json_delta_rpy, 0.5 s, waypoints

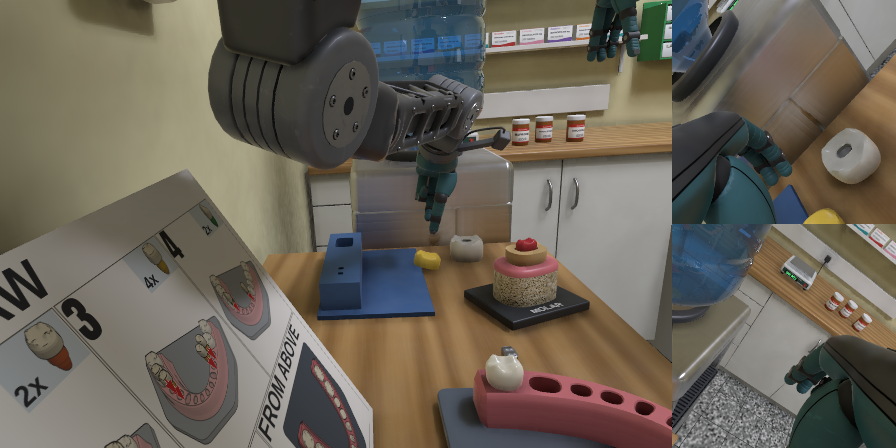R 590 -160 344, 0 0 -100, 100 0 0, 96, tips 15 -12 123, 21 106 124, 4 106 125, -13 107 122. L 549 134 89, 0 18 -98, -99 12 2, 58, tips 15 -11 124, 24 -83 125, 6 -84 125, -10 -40 66. Base. Camera -210 235 323, 95 9 -29, 7 -99 -8

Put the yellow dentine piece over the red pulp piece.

{"right": {"position": {"x": -0.2, "y": 0.0, "z": -0.2}}, "left": {"position": {"x": -3.0, "y": 12.3, "z": -66.6}, "rotation": {"roll": 0.1, "pitch": 0.1, "yaw": 1.3}, "grip": 0.61, "thumb": {"thumb_x": 0.2, "thumb_y": -0.1, "thumb_z": 0.0}, "index": {"index_x": 0.0, "index_y": -0.2, "index_z": 0.0}, "middle": {"middle_x": 0.0, "middle_y": -0.5, "middle_z": 0.0}, "ring": {"ring_x": 0.0, "ring_y": -0.1, "ring_z": 0.3}}, "base": {"forward": 0.6, "left": 0.0, "turn_left": 0.0}}
